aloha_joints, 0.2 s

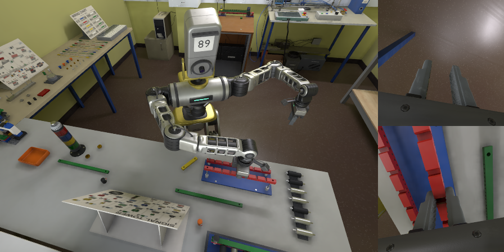R joints 94 -8 -97 67 -83 85 9, 435 113 886, 0 0 -100, 91 -41 0, 16. L joints 97 121 -86 122 -88 100 -114, 200 499 927, 0 0 -100, -90 43 0, 29. Torso joints 345. Base. Camera 779 -160 1665, -66 9 -74, 18 98 -4
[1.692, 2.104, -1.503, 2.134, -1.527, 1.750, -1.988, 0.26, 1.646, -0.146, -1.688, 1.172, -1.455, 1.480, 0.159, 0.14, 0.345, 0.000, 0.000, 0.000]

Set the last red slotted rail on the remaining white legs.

[1.692, 2.104, -1.503, 2.135, -1.527, 1.750, -1.987, 0.26, 1.643, -0.150, -1.694, 1.169, -1.459, 1.479, 0.154, 0.00, 0.345, 0.000, 0.000, 0.000]
